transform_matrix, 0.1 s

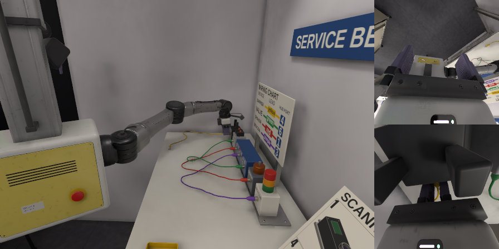R 236 -893 918, -7 -11 -99, -86 51 0, 14. L 448 -9 1310, 0 0 -100, 0 -100 0, 94. Base. Camera -691 -115 1401, 83 -45 -34, -48 -88 0
right matrix: -0.506 -0.860 -0.066 0.236 -0.853 0.510 -0.114 -0.893 0.132 -0.001 -0.991 0.918; gripper: 0.014
left matrix: 1.000 -0.001 0.001 0.448 -0.001 -1.000 0.001 -0.009 0.001 -0.001 -1.000 1.310; gripper: 0.094
base: 0.000 0.000 0.000

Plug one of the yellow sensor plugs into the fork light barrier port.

right matrix: -0.506 -0.860 -0.069 0.236 -0.852 0.511 -0.115 -0.893 0.134 0.001 -0.991 0.919; gripper: 0.029
left matrix: 1.000 -0.001 0.001 0.448 -0.001 -1.000 0.000 -0.009 0.001 0.000 -1.000 1.310
